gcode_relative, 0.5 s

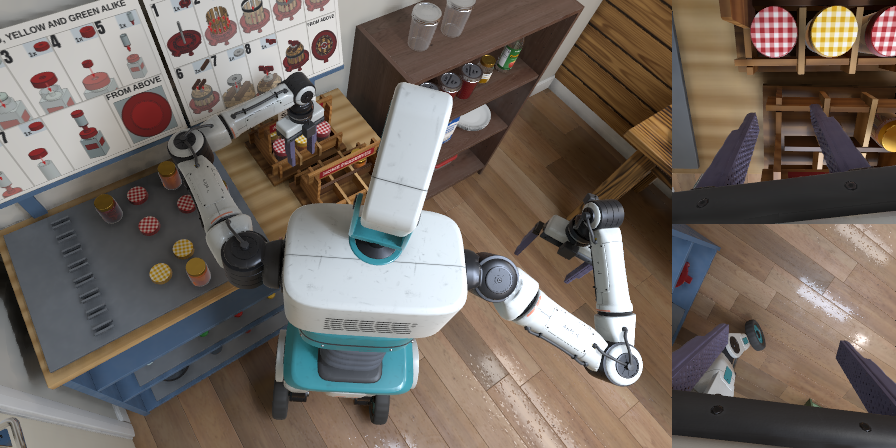R 190 -484 1008, 0 0 -100, -50 -86 0, 128. L 502 168 974, -1 -2 -100, 70 -71 1, 61. Base. Camera -311 116 2054, 48 -5 -88, 4 -100 8

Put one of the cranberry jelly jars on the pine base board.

T2 G91 G1 X-49.1 Y98.2 Z-0.7 A0.7 B-0.6 C-5.4 S64.4
